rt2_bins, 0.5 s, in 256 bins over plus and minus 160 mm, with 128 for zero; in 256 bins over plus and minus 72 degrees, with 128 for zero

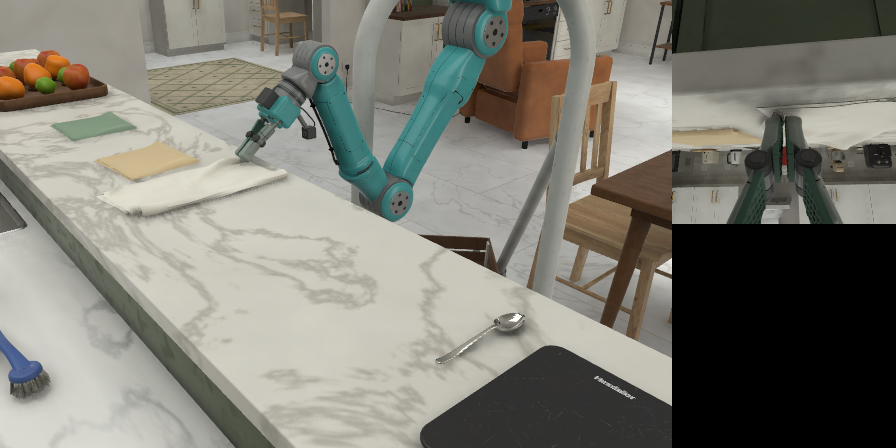R 705 -471 1073, 48 -55 -68, 75 66 0, 2. Camera 1837 -178 1479, -89 -9 -44, -10 100 0

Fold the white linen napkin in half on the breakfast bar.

0 128 128 128 129 129 128 211
